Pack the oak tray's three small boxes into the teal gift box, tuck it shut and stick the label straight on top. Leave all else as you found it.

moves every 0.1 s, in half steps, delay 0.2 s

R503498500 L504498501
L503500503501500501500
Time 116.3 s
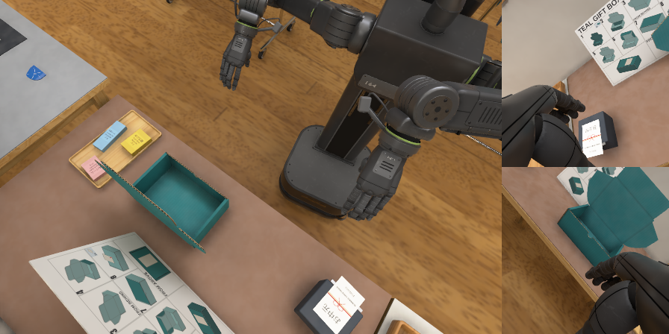C565 R503669403500600500455500411081t513490603i518589604m503589605r489590602l476588586e532658488 L558631299500600500545500589081t513510603i518411604m503410605r489410602l476412586e645598320

L499504504507498507500
L493512510516492515500
L486522515529486527500
L481530523545480540500
L477534530562470551500e529542464
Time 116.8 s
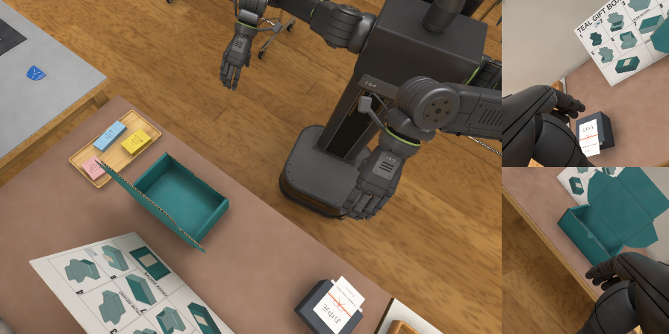C565 R503669403500600500455500411081t513490603i518589604m503589605r489590602l476588586e532658488 L557633300494600507543496590081t513510603i518411604m503410605r489410602l476412586e646600319

L474534536582460558500e537552458
L474526539601450565500e544564453
L477516536619438569500e554578449
L485502530638428567500
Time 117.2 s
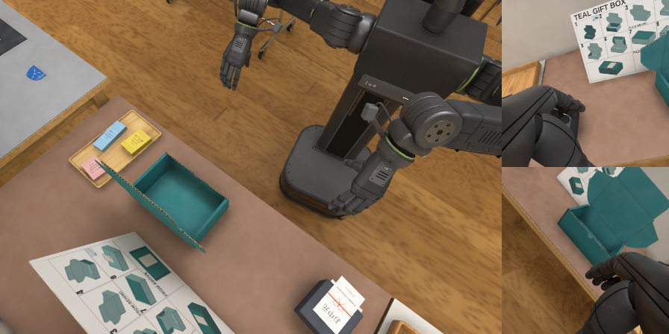C565 R503669403500600500455500411081t513490603i518589604m503589605r489590602l476588586e532658488 L552638305466588534532476592081t513510603i518411604m503410605r489410602l476412586e651607312

L499488516658420563500
L513476495674416557500
L532470472691414551500
L549470448705414545500
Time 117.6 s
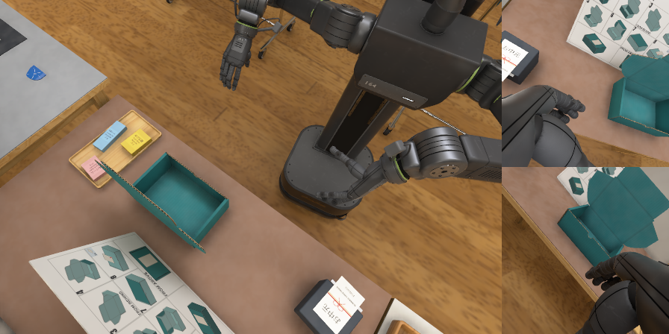C565 R503669403500600500455500411081t513490603i518589604m503589605r489590602l476588586e532658488 L548636311420520556518418554081t513510603i518411604m503410605r489410602l476412586e661622305

L569478427715420537500e599612489
L585490410722428536500e606610501
L602506398722436536500e606606512
L613522395720444537500e605596522
